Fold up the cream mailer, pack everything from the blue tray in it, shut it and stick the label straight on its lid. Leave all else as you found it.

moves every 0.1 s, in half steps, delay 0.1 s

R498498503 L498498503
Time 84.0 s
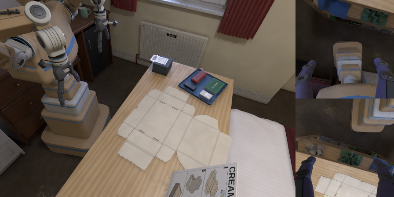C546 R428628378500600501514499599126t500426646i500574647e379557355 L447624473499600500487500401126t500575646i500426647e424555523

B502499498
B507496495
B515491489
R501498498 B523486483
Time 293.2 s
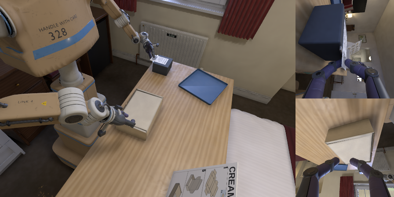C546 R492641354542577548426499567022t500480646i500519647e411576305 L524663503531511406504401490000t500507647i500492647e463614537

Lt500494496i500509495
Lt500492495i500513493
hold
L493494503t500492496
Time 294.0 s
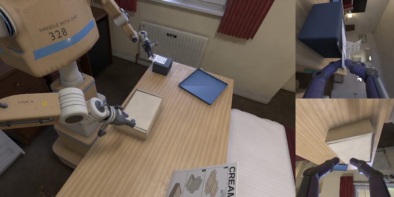C546 R492641354542577548426499567022t500480646i500519647e410576305 L519660505531512406504401489000t500506646i500494646e460611542

L451442490498502499500e502420573
L454442468496502499500e527392568
L466458434497498500500e540394551
L475480407500498503500
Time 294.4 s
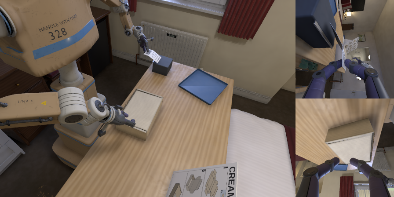C546 R492641354542577548426499567022t500480646i500519647e411576305 L511650499532510406504401490000t500506646i500494646e464592555

L479490392
L479492392502502501500
L478492389502502501500
L479490385
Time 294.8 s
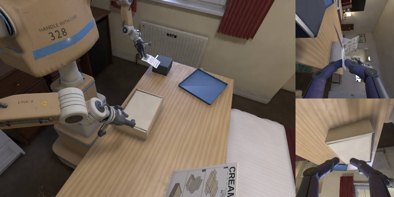C546 R492641354542577548426499567022t500480646i500519647e411576305 L508649476532511406505401490000t500506646i500494646e469587555

L479488380503500502500
L480488383
L481488381
L480488386502500501500
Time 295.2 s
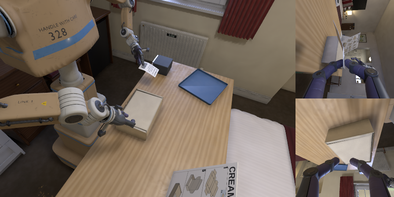C546 R492641354542577548426499567022t500480646i500519647e411576305 L504647452532512406506401489000t500506646i500494646e472592550

L480490386500500503500
L480490386
L483492390502500501500
L484494391503500502500e521548429
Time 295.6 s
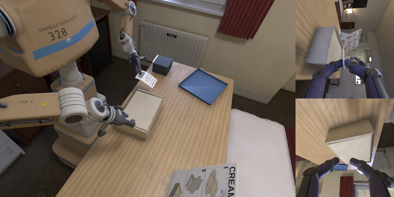C546 R492641354542577548426499567022t500480646i500519647e411576305 L501646428532513406507401489000t500506646i500494646e475603539

R497498500 L487496390e521548419
L486498388502500504500e516548411
L483500385e510548406
L484498395502498501500e503540409
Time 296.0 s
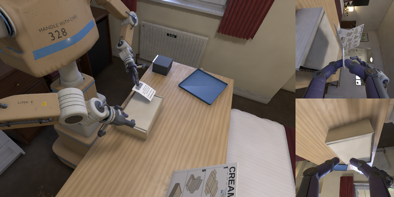C546 R492641354542577548426499567022t500480646i500519647e410576305 L498646405532514406509401488000t500506646i500494646e478613522

L487500408502498501500
L494500429
L497500463
hold
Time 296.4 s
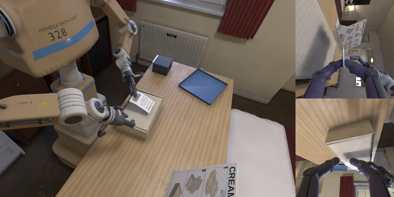C546 R492641354542577548426499567022t500480646i500519647e410576305 L497647390533515407510401488000t500506646i500494646e478618509

hold
hold
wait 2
L499498504
hold
